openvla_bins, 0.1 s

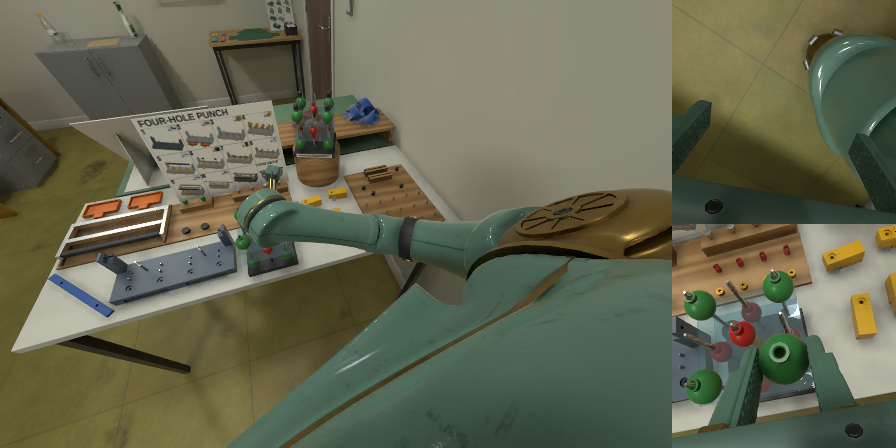R -145 -15 562, -20 -3 98, 96 -23 19, 35. L -293 611 365, 0 63 78, 79 -48 39, 110. Base. Head -38 51. Camera 1418, 0 -63 -78

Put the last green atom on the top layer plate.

128 129 130 128 128 128 58 128 128 128 128 128 128 255 128 128 128 128 128
